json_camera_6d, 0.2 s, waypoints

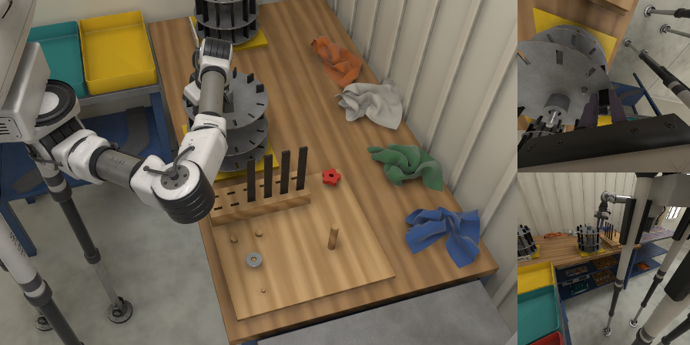R -144 -158 1356, -23 43 87, -69 56 -46, 19. Base. Camera 1987, 0 -64 -77
{"arm": {"position": [-0.144, -0.158, 1.356], "rotation": [0.691, 0.704, -0.167, -0.686, 0.563, -0.460], "gripper": 0.019}, "base": [0.000, 0.000, 0.000]}

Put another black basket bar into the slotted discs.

{"arm": {"position": [-0.143, -0.154, 1.360], "rotation": [0.689, 0.704, -0.171, -0.688, 0.561, -0.461], "gripper": 0.010}, "base": [0.000, 0.000, 0.000]}
